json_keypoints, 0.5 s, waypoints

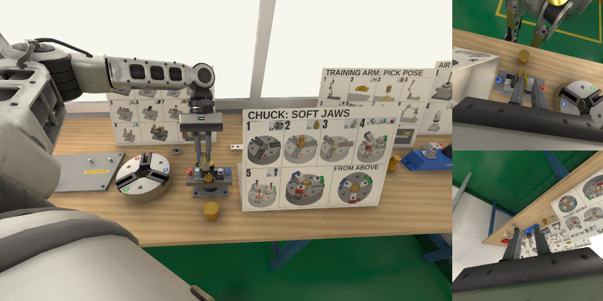R 280 -411 331, 57 0 -82, 0 100 0, 26. L 357 245 147, -50 -29 -82, -51 86 0, 15. Base. Head 29 46. Camera 111 39 498, 61 34 -72, 48 -88 0
{"right": {"points": [211.9, -410.7, 430.3, 279.9, -433.7, 331.3, 280.0, -387.6, 331.4]}, "left": {"points": [417.1, 280.1, 245.2, 348.5, 260.5, 147.1, 366.2, 230.3, 147.0]}, "base": [0.0, 0.0, 0.000], "head": [0.501, 0.798]}

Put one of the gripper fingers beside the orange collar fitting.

{"right": {"points": [211.8, -410.8, 430.1, 279.7, -433.9, 331.2, 279.8, -387.7, 331.3]}, "left": {"points": [413.1, 283.2, 243.6, 349.0, 257.7, 144.9, 359.0, 240.4, 144.9]}}
